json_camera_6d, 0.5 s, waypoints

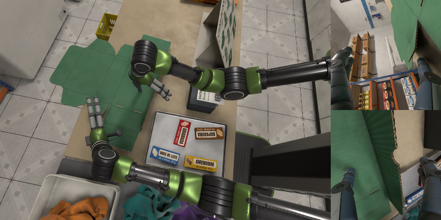R -54 -75 747, 32 47 82, 86 23 -46, 126, tips 0 -74 147, 12 74 147, -12 73 146. L -276 1 664, -32 -87 37, -32 46 83, 126, tips 0 75 146, 12 -74 146, -12 -74 147. Base. Camera 727, 5 -34 -94
{"right": {"position": [-0.054, -0.075, 0.747], "rotation": [0.402, -0.854, 0.330, 0.858, 0.225, -0.461], "gripper": 0.126, "thumb": [0.000, -0.074, 0.147], "index": [0.012, 0.074, 0.147], "middle": [-0.012, 0.073, 0.146]}, "left": {"position": [-0.276, 0.001, 0.664], "rotation": [0.894, -0.145, 0.424, -0.317, 0.464, 0.827], "gripper": 0.126, "thumb": [0.000, 0.075, 0.146], "index": [0.012, -0.074, 0.146], "middle": [-0.012, -0.074, 0.147]}, "base": [0.000, 0.000, 0.000]}

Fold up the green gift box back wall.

{"right": {"position": [-0.053, -0.067, 0.765], "rotation": [0.401, -0.855, 0.328, 0.850, 0.213, -0.482], "gripper": 0.126, "thumb": [0.000, -0.077, 0.145], "index": [0.012, 0.074, 0.147], "middle": [-0.012, 0.074, 0.146]}, "left": {"position": [-0.276, 0.001, 0.667], "rotation": [0.889, -0.152, 0.433, -0.322, 0.465, 0.825], "gripper": 0.126, "thumb": [0.000, 0.075, 0.146], "index": [0.012, -0.074, 0.146], "middle": [-0.012, -0.074, 0.146]}, "base": [0.000, 0.000, 0.000]}
